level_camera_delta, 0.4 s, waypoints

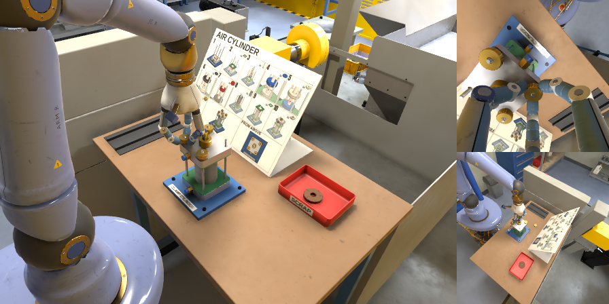R -91 484 640, 0 100 0, -81 0 59, 20, tips 0 -17 145, 17 8 145, -16 9 145. Base. Camera 646, 2 64 77, 100 -3 0

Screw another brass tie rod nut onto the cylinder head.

R500498500500579500485t500516492i476489486m522488486
